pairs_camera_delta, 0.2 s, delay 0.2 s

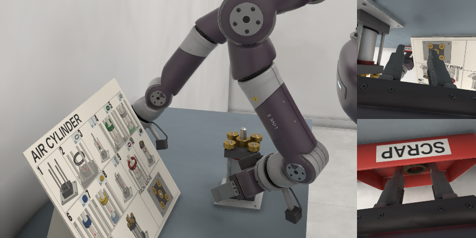R -186 93 1493, -63 69 34, -13 35 -93, 47. L 98 144 1201, -54 32 78, -75 23 -62, 42. Base. Camera 633, 1 -94 -35

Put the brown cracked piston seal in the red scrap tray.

R: position x=-1 y=-17 z=-6 rotation rx=-0.1 ry=+0.1 rz=+0.0 grip=+5 | L: position x=+0 y=+0 z=+0 rotation rx=+0.0 ry=+0.0 rz=+0.1 | base forward=+0 left=+0 turn_left=+0.0
